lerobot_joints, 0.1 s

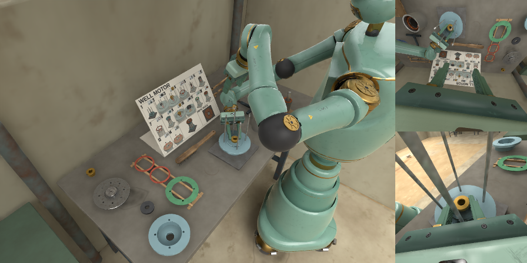R joints 57 -8 -79 29 -78 85 -134, 405 136 84, -47 77 -43, 85 52 0, 36. L joints 109 63 -78 125 134 -110 74, 407 240 433, 31 -15 -94, 42 91 -1, 55. Torso joints 409. Base. Camera 182 960 952, 32 -63 -70, -90 -44 -1
{"right_j1.pos": 56.7, "right_j2.pos": -7.6, "right_j3.pos": -79.2, "right_j4.pos": 29.4, "right_j5.pos": -78.2, "right_j6.pos": 85.2, "right_j7.pos": -133.6, "right_grip.pos": 32, "left_j1.pos": 109.1, "left_j2.pos": 63.4, "left_j3.pos": -78.1, "left_j4.pos": 125.1, "left_j5.pos": 133.6, "left_j6.pos": -110.1, "left_j7.pos": 74.1, "left_grip.pos": 50, "t1.pos": 408.5, "forward.pos": 0.0, "left.pos": 0.0, "turn_left.pos": 0.0}

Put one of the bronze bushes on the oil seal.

{"right_j1.pos": 56.7, "right_j2.pos": -8.8, "right_j3.pos": -79.4, "right_j4.pos": 26.6, "right_j5.pos": -78.2, "right_j6.pos": 86.2, "right_j7.pos": -135.5, "right_grip.pos": 24, "left_j1.pos": 109.1, "left_j2.pos": 63.4, "left_j3.pos": -78.1, "left_j4.pos": 125.1, "left_j5.pos": 133.6, "left_j6.pos": -110.1, "left_j7.pos": 74.1, "left_grip.pos": 50, "t1.pos": 408.5, "forward.pos": 0.0, "left.pos": 0.0, "turn_left.pos": 0.0}
